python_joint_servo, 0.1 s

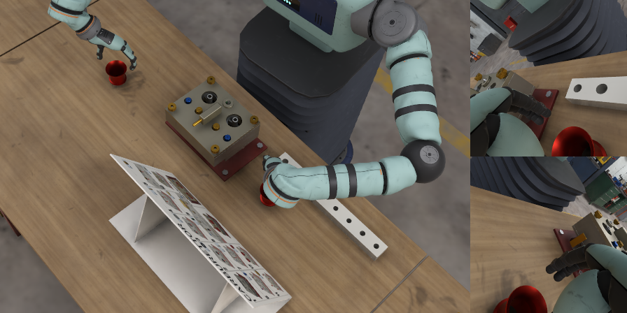R joints 38 63 -20 91 149 -125 -45, 431 -325 880, 0 0 -100, -45 89 0, 76, tips 13 -5 104, 18 83 105, 3 84 105. L joints 63 61 -55 94 147 -103 -56, 439 203 879, 0 0 -100, 64 77 0, 75, tips 13 5 104, 18 -83 105, 4 -83 105. Torso joints 220. Base. Camera 1057 512 2143, -42 -29 -86, -65 76 6
right.servo_j([0.658, 1.094, -0.354, 1.587, 2.599, -2.179, -0.792])
right.gripper.move(0.076)
right.move_thumb(0.013, -0.005, 0.104)
right.move_index(0.018, 0.083, 0.105)
right.move_middle(0.003, 0.084, 0.105)
left.servo_j([1.095, 1.065, -0.964, 1.646, 2.566, -1.806, -0.972])
left.gripper.move(0.075)
left.move_thumb(0.013, 0.005, 0.104)
left.move_index(0.018, -0.083, 0.105)
left.move_middle(0.004, -0.083, 0.105)
torso.move(0.220)
base.move(0.000, 0.000, 0.000)

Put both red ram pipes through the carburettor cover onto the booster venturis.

right.servo_j([0.655, 1.091, -0.353, 1.579, 2.590, -2.180, -0.800])
left.servo_j([1.091, 1.063, -0.963, 1.645, 2.560, -1.803, -0.975])
left.gripper.move(0.076)
left.move_index(0.018, -0.083, 0.106)
left.move_middle(0.004, -0.084, 0.105)
